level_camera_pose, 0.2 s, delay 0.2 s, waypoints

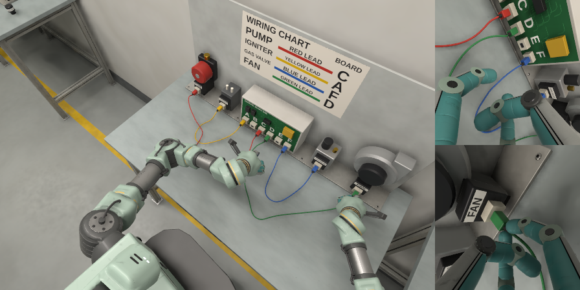R 479 977 354, 47 65 60, -43 76 -49, 15, tips 0 28 101, 8 2 143, -9 2 144. L 122 888 488, 43 67 61, 38 -74 55, 36, tips 0 -28 103, 21 -12 147, -22 -12 146. Base. Camera 1896, -3 85 52, 100 3 0
R620744338547565560457576451015t500500500i500500500m500500500 L531722372543567561538426555036t500500500i500500500m500500500 B500500500

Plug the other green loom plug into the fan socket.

R620744339547565560457576451023t500500499i507504499m493504499 L530722372543567561538426555035m501500501
